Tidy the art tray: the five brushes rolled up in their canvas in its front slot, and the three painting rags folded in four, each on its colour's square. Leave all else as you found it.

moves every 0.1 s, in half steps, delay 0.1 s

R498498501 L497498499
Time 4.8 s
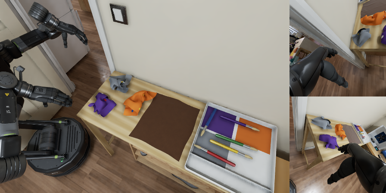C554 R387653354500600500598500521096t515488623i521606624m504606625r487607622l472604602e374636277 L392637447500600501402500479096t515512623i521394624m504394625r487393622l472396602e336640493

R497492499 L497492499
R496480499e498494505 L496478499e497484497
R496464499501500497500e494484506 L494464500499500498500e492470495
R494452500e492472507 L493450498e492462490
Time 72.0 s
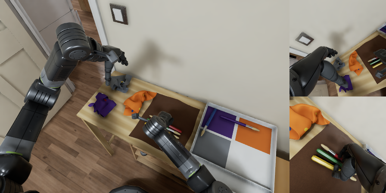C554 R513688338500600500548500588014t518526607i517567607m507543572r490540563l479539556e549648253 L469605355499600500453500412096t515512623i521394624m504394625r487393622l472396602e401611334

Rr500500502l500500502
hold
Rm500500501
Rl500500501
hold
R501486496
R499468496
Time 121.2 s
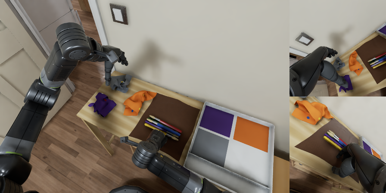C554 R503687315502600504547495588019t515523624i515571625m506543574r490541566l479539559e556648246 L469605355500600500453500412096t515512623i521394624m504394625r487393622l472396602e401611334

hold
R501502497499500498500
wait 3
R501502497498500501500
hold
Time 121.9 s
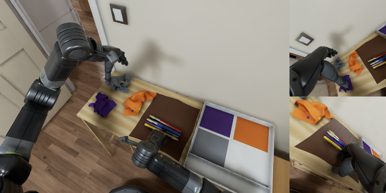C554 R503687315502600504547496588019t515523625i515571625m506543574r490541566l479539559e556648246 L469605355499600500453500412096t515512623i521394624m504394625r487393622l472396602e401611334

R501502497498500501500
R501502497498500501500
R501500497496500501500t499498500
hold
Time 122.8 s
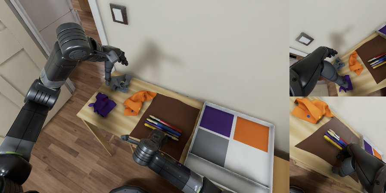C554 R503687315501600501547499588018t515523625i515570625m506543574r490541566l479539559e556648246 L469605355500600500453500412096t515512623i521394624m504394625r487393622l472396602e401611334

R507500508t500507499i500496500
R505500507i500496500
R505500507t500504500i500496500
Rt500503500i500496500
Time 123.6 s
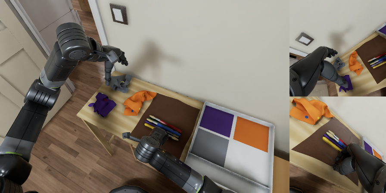C554 R505687317501600500547499588005t515532625i516559625m506543574r490541566l479539559e556647247 L469605355499600500453500412096t515512623i521394624m504394625r487393622l472396602e401611334

Rt500507499i500495500
Ri500495500
Rt500504500i500495500
Rt500503500i501494499
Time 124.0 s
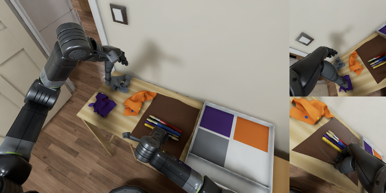C554 R505687317501600501547499588000t515538624i516555626m506543574r490541566l479539559e556647247 L469605355499600500453500412096t515512623i521394624m504394625r487393622l472396602e401611334

Rt500504500i501494498
Rt500505500i501494498
Rt501506498i502492497
Rt502521491i504476490m500500497r500500498l500500498
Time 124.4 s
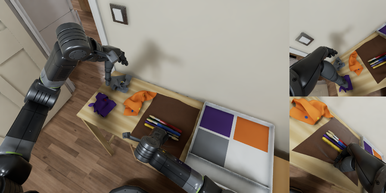C554 R505687317501600501547499588000t515540625i516554626m506543574r490541566l479539559e556647247 L469605355499600500453500412096t515512623i521394624m504394625r487393622l472396602e401611334

Rt505534481i508463479r500500497
Rt506539477i508459474m500500497l500500497
Rm500500497r500500497
Rm500500497r500500497l501501498
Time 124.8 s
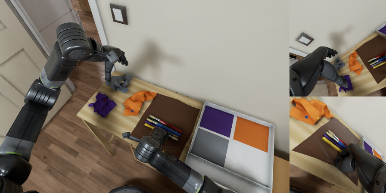C554 R505687317501600501547499588000t514540624i517551626m506543571r490540563l479540557e556647247 L469605355499600500453500412096t515512623i521394624m504394625r487393622l472396602e401611334

Rm500500497l501501498
Rt507539477m500500497r500500497l500501498
Rm500500497l500500498
Rm500500497r500501497l500500498
Rm500500497l500501498
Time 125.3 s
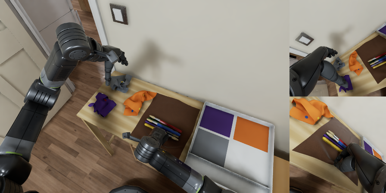C554 R505687317501600501547499588000t514541624i517551626m506544567r490540559l479541554e556647247 L469605355499600500453500412096t515512623i521394624m504394625r487393622l472396602e401611334

Rr500501498l500501498
Rm500501498
Rr499501499
R502496499r499501499
R502490499
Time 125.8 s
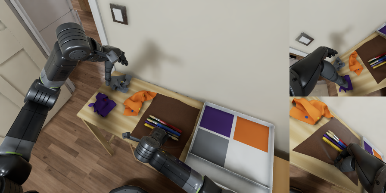C554 R505687317501600501547499588000t514541624i517551626m506545563r490542557l478541551e556647247 L469605355499600500453500412096t515512623i521394624m504394625r487393622l472396602e401611334

R503482501r500501499
R503478501
R503480501
R503482503
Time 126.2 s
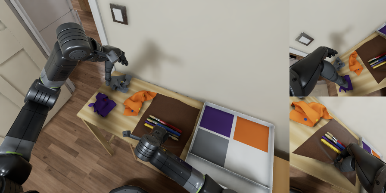C554 R505684318501600501547499588000t514541624i517551626m506545563r490543556l478541551e556646247 L469605355499600500453500412096t515512623i521394624m504394625r487393622l472396602e401611334

R503486501
R502492499
hold
hold
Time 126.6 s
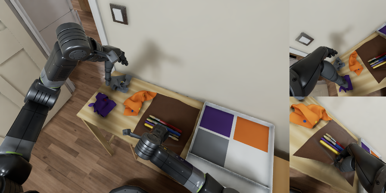C554 R506682318501600501547499588000t514541624i517551626m506545563r490543556l478541551e556645248 L469605355499600500453500412096t515512623i521394624m504394625r487393622l472396602e401611334

R501494502
R504488505
R505482509501500502500
R506478511
R507480512
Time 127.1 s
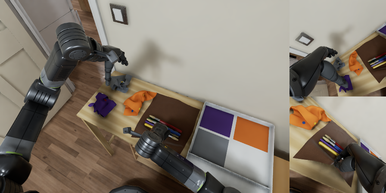C554 R506680320500600501547499588000t514541624i517551626m506545563r490543556l478541551e557644249 L469605355499600500453500412096t515512623i521394624m504394625r487393622l472396602e401611334

R507482512
R509484514
R512484515
R512486517
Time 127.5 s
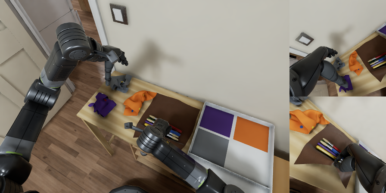C554 R508677323500600501547499588000t514541624i517551626m506545563r490543556l478541551e557642250 L469605355499600500453500412096t515512623i521394624m504394625r487393622l472396602e401611334

R511488517
R509490514
R509490512500500500500
R508492510
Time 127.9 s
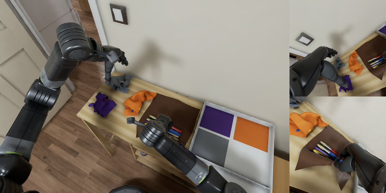C554 R510674327500600501547500588000t514541624i517551626m506545563r490543556l478541551e556641252 L469605355499600500453500412096t515512623i521394624m504394625r487393622l472396602e401611334

R505494507
Re503492503
hold
hold
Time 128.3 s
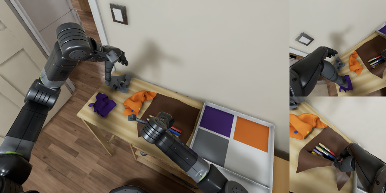C554 R511673329500600500547500588000t514541624i517551626m506545563r490543556l478541551e556639253 L469605355499600500453500412096t515512623i521394624m504394625r487393622l472396602e401611334

hold
R498502490
R494506483
R489508476
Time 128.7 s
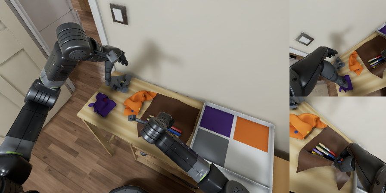C554 R511674328500600500547500588000t514541624i517551626m506545563r490543556l478541551e557639252 L469605355499600500453500412096t515512623i521394624m504394625r487393622l472396602e401611334

R486510473
R485512471
R485514471
R487516475
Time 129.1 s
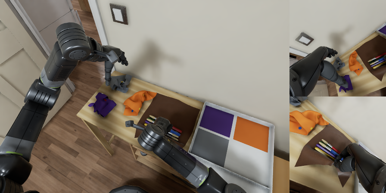C554 R508676323500600501547499588000t514541624i517551626m506545563r490543556l478541551e557642250 L469605355499600500453500412096t515512623i521394624m504394625r487393622l472396602e401611334

R487520477
R487522477
R487524477
R491522480
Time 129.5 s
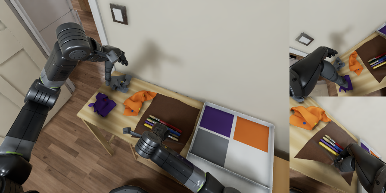C554 R505681318500600500547500588000t514541624i517551626m506545563r490543556l478541551e556645248 L469605355499600500453500412096t515512623i521394624m504394625r487393622l472396602e401611334

R491520482
R495514487
R497508491
R497504492
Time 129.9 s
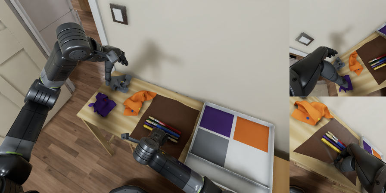C554 R504685315500600501547500588000t514541624i517551626m506545563r490543556l478541551e556648246 L469605355499600500453500412096t515512623i521394624m504394625r487393622l472396602e401611334

hold
R501500497
hold
hold
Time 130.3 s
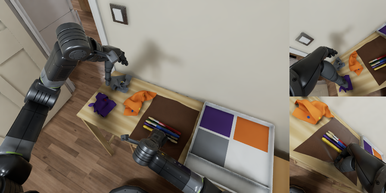C554 R503686314500600500547500588000t514541624i517551626m506545563r490543556l478541551e556648246 L469605355499600500453500412096t515512623i521394624m504394625r487393622l472396602e401611334

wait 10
Li499500500m500508500r500503501
Li497500500m500530494r500525500l501510505
Li495500500m501553474r501555484l504540505
Li495500500m502552453r502559458l507562484
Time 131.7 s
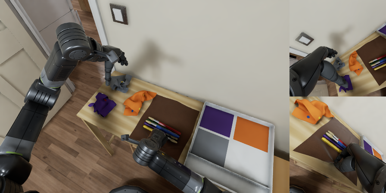C554 R504686314500600500547500588000t514541624i517551626m506545563r490543556l478541551e556648246 L469605355499600500453500412096t515512623i520394624m504405625r487400623l472397603e401611334

Lm502531457r502539446l506552457
Lr501513462l503525456
Ll500503472
Lm500500498r501500496l500500493
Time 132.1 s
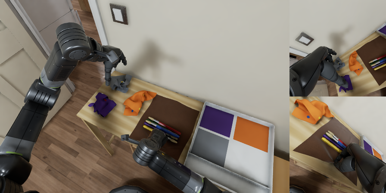C554 R504686314500600500547500588000t514541624i517551626m506545563r490543556l478541551e556648246 L469605355499600500453500412071t515512623i515395624m506456577r489460571l479462570e401611334

Ll501500498
Ll501500498
Lr500500499l501500498
hold
Ll500499499
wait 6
Rt506535481i507464478r500500501 Lt500495502i500511502
Rt503517492i503483491m500499505r500498503l500500502 Lt500489502i500517502
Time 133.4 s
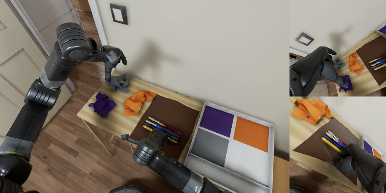C554 R504686314500600500547500588000t514541624i517551626m506545563r490543556l478541551e556648246 L469605355499600500453500412072t515512623i515395624m506457575r490460566l479461559e401611334

Rt502495499i499508500m500501507r500498507l500499503 Lt500489501i500516501
Rt501486500i498517500m500499510r500499505l501498505 Lt500488500i500511500
Rt502484501i498516500r500499503l500499504 Lt500490500i500511500
Rt500488501m500500502r500500502 Lt500489500i500512500
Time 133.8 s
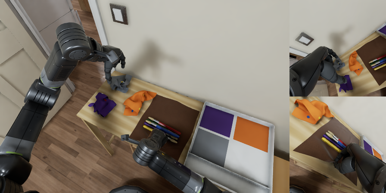C554 R504686314500600500547500588000t515537623i516557625m506544570r490541562l478540554e556648246 L469605355499600500453500412050t515500625i515413625m506457575r490460566l479461559e401611334

Rt500496501i499503500m500500501r500500502l500500502 Lt500489500i500511500
Ri500499500m500500501r500500502 Lt500490500i500512500
Rt500501500r500500502l500500502 Lt500490500i500506500
Ri500499500r500500502l500500501 Lt500491500i500506500
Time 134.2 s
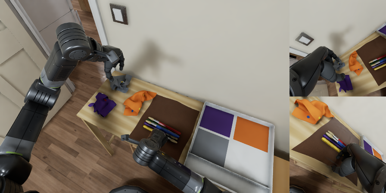C554 R504686314500600500547500588015t515526625i515568625m506544574r490541564l478540558e556648246 L469605355499600500453500412030t515487625i515427626m506457575r490460566l479461559e401611334

Lt500490500
Rl501499501 Lt500497499i500506499m500500499
Lt501485496i502518495m500500497r500499498l500500498
Lt500497500i500501500m500499500r499500500l500501500
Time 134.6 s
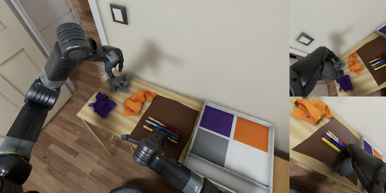C554 R504686314500600500547500588014t515526624i515567626m506543574r490541566l478540559e556648246 L469605355499600500453500412016t515476625i515433626m506457574r490460566l479461559e401611334

R499494498 L500506494t501491498i501506498m500500499r500500499l500500499
R499488498e502490506 L497522486499500498500t499504502i498491502m500500502r500500501l500500501e473506497
R503482497 L493542479i499494501e449506495
R507478491501500502500 L489560474499500496500m500500501e442510491
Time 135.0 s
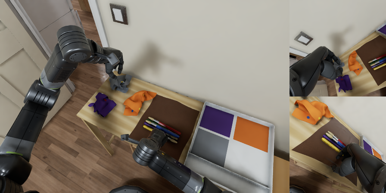C554 R503685314500600500547500588014t515527624i515567626m506543574r490540566l479539560e556648246 L469607354500600500453500412005t516469623i516440624m506456573r490460565l478461559e399611334

R514480486 L488568472496502495500e438514488
R519486482501500502500 L490568472496502495500e444520486
R523494481501500504500 L490568474
R525498480 L490570474499500496500
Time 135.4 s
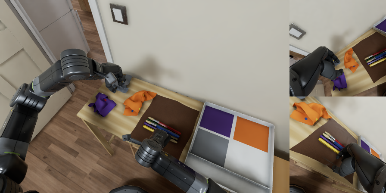C554 R506682312499600501547500588014t515527624i515567626m506543574r490540566l479539560e559646244 L467622348503600498453500412013t515473625i515434625m506456574r490460566l478461559e386614331

R524498479503500503500 L490570472498500494500
R524498479 L486568473498502494500
R523500477501500502500 L484568474498502494500
R522500479501500504500 L487568475
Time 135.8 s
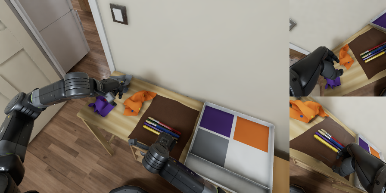C554 R511682308497600503547499588014t515527624i515567626m506543574r490540566l479539560e564646237 L464637343506600497452500412013t515473625i515434625m506456574r490460566l478461559e378623327

R523498481 L497568474497500497500
R525498480501500502500 L512566468
R525498480501500504500 L525564463
R523498481 L533560462502498499500
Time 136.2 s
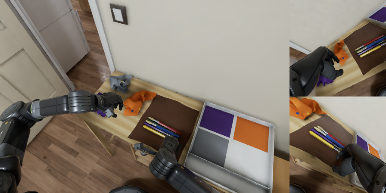C554 R516682304495600503547500588014t515527624i515567626m506543574r490540566l479539560e568645231 L464653337509600495452500412013t515473625i515434625m506456574r490460566l478461559e373630322

R522498479503500503500e519488470 L534560460
R524498479e520486467 L533558461
R524498479501500504500e518488466 L530556459
R521502482e516492467 L529558462
